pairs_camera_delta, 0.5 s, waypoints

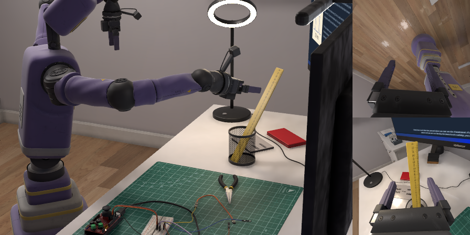R 208 -90 1699, 78 6 62, 59 27 -76, 68. L -226 -266 2123, 3 94 35, 33 32 -89, 68. Camera 753, -3 -94 -35

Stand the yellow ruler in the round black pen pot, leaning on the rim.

R: position x=-30 y=-26 z=-31 rotation rx=+0.0 ry=-0.3 rz=+0.0 | L: position x=+0 y=+0 z=+0 rotation rx=+0.0 ry=+0.0 rz=-0.1
